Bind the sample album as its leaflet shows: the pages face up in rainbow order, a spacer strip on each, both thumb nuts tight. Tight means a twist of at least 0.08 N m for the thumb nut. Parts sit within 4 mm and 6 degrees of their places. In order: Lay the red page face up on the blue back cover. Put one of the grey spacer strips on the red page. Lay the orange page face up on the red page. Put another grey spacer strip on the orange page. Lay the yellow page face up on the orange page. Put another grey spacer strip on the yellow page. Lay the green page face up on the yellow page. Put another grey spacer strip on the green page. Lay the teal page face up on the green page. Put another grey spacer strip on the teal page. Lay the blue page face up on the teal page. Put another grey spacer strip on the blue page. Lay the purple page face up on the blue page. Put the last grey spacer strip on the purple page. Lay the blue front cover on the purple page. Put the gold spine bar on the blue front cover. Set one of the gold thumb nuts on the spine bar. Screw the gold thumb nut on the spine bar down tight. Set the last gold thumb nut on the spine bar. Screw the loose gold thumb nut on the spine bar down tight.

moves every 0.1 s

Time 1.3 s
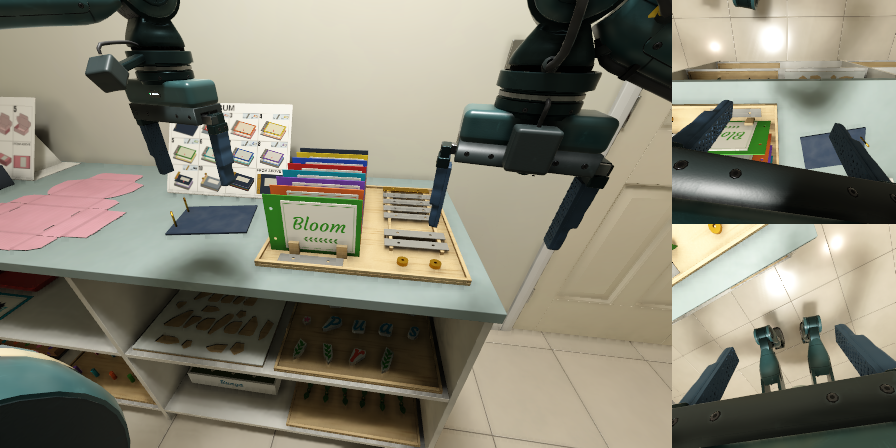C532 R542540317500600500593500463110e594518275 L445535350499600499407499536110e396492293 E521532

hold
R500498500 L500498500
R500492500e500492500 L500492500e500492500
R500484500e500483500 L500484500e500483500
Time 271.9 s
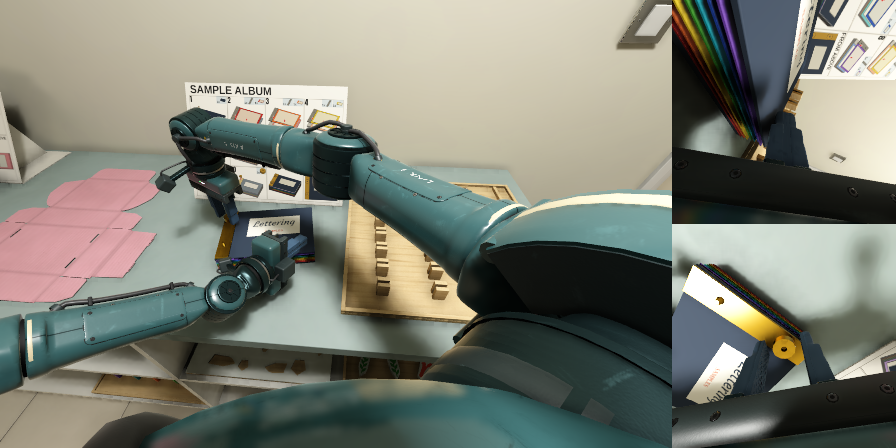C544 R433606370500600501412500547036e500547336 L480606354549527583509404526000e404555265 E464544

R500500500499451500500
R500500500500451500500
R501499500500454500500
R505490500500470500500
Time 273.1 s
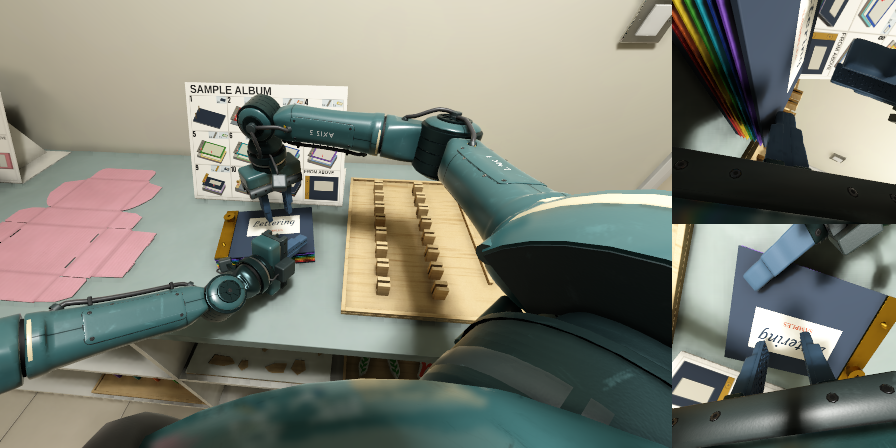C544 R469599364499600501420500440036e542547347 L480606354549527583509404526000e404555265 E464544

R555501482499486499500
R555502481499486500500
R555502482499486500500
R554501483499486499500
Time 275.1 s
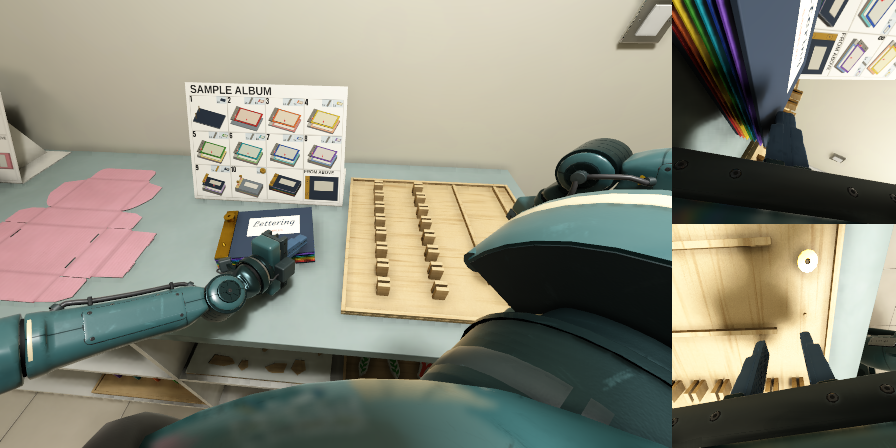C544 R583599327499600500513500401036e616518265 L480606354549527583509404526000e404555265 E464544

R553507482499486500504e494496464
R543510486500488500500e496500473
R531510491500492499500
R517507496500496499500
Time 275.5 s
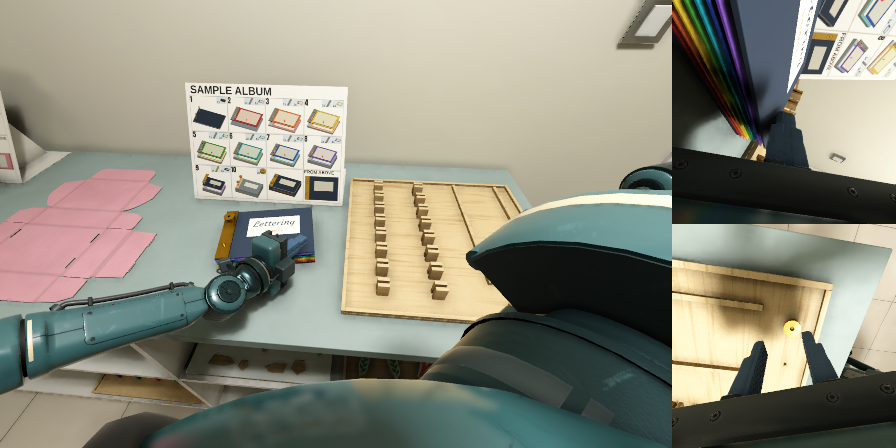C544 R601603321499600500529500404040e614518253 L480606354549527583509404526000e404556265 E464544

hold
hold
hold
R500500500500500500503
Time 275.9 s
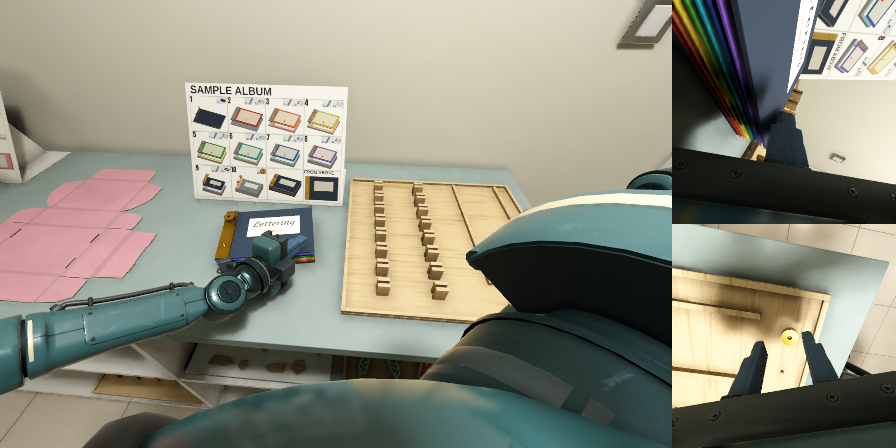C544 R603604320500600500530500405040e614518253 L480606354549527583509404526000e404556265 E464544

hold
R500500500500500500494
hold
hold
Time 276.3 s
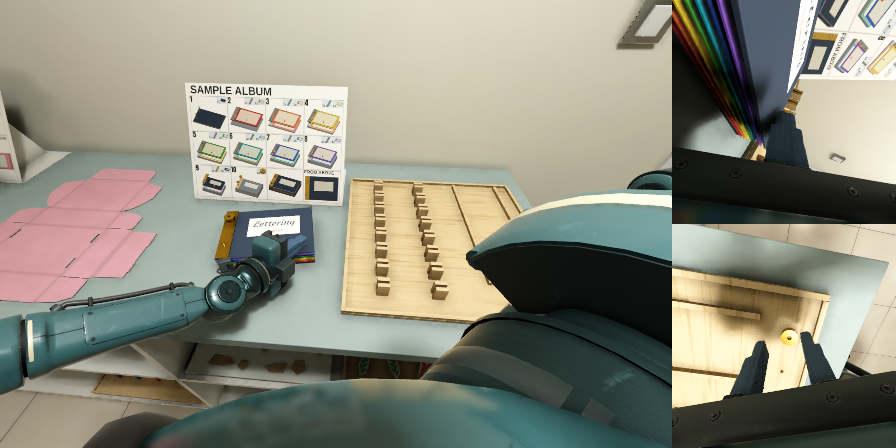C544 R603604320500600500530500405037e614518253 L480606354549527583509404526000e404556265 E464544

R496504498500496500500
R493509496500492500500
R492516495500491500500
R492520496500492500500
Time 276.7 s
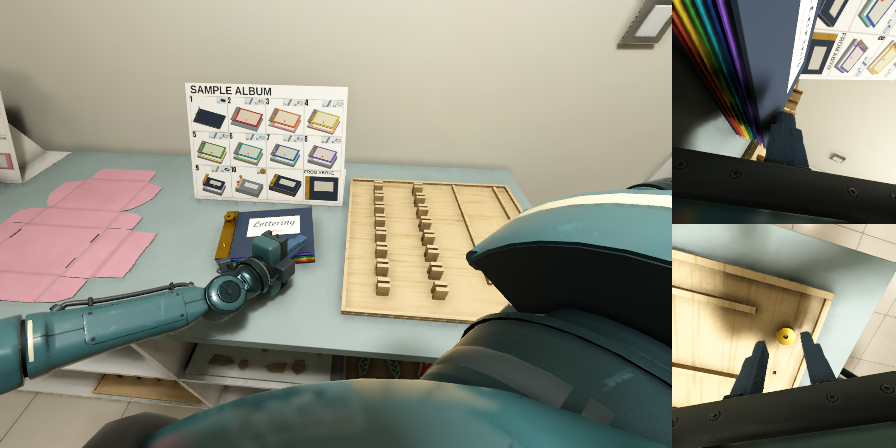C544 R600608319500600500539500408037e614518253 L480606354549527583509404526000e404556265 E464544

R495521498500495500500
R498519499e503509506
R500513500
R500508500500500500500
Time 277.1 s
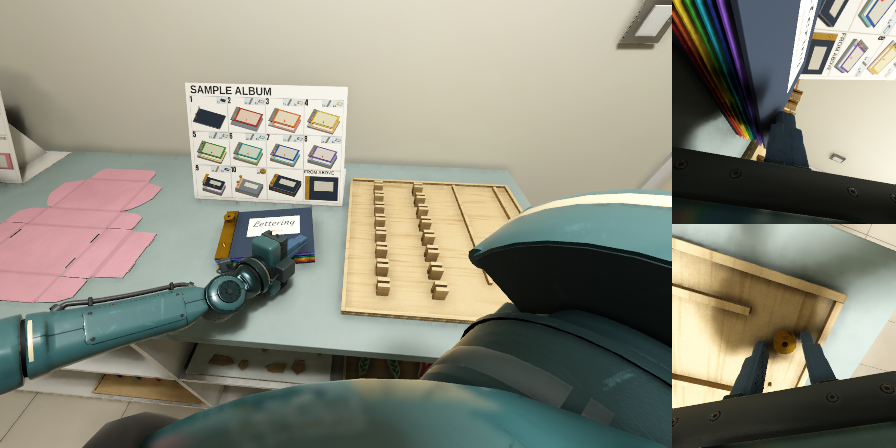C544 R599615319500600500542500409037e615521256 L480606354549527583509404526000e404556265 E464544

R500504500
R500503500e500494504
Re499492506
hold
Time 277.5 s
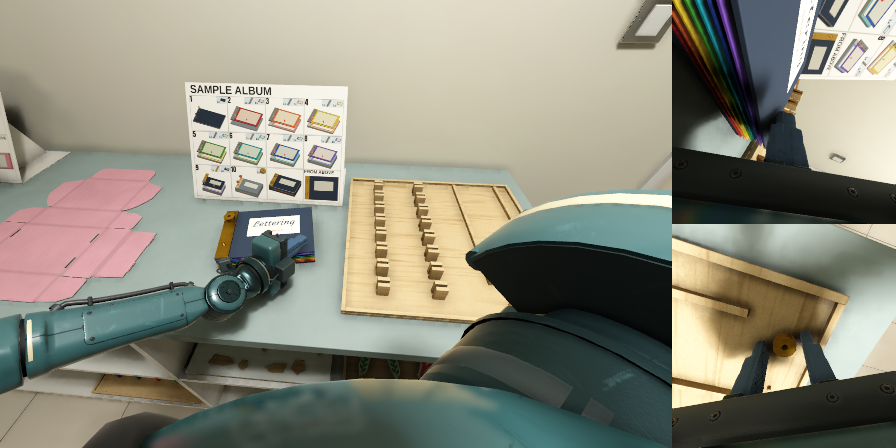C544 R599616318500600500542500409037e615519258 L480606354549527583509404526000e404555265 E464544

hold
R500500500500500500477
hold
R500500500
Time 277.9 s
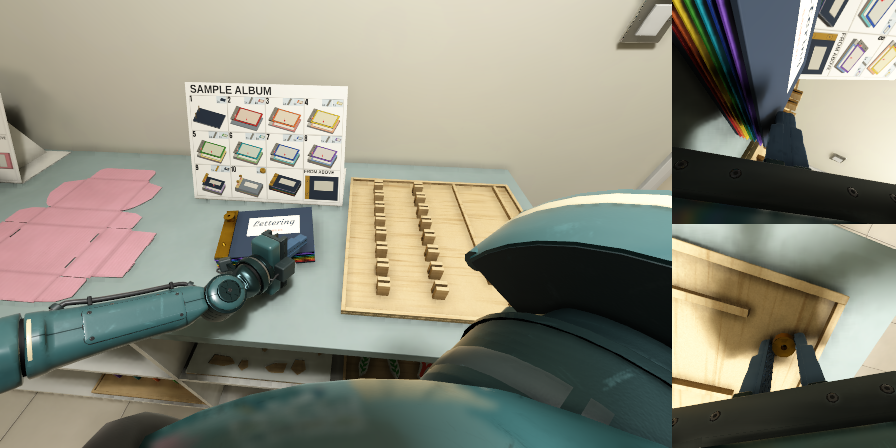C544 R599616318500600500542500409023e615519258 L480606354549527583509404526000e404555265 E464544

hold
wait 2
R500498500
R501486501500500500490
R502474501e496492488
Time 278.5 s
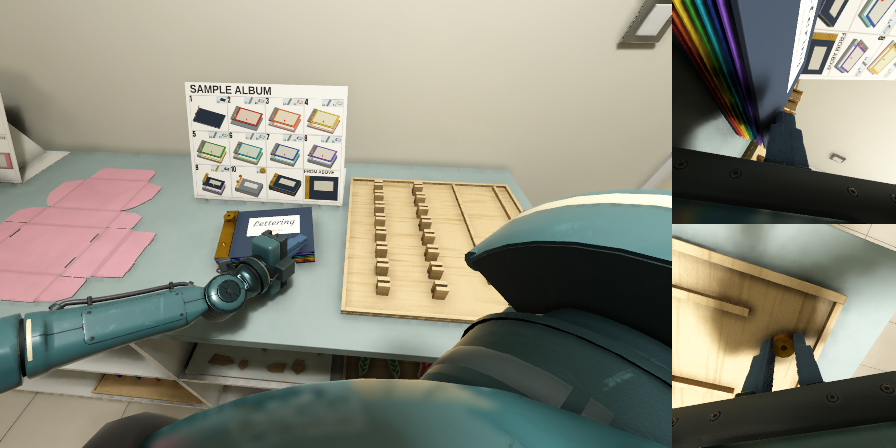C544 R599614318500600500542500409022e615518257 L480606354549527583509404526000e404555265 E464544

R506470504e496493488
R510474507
R508485506
hold
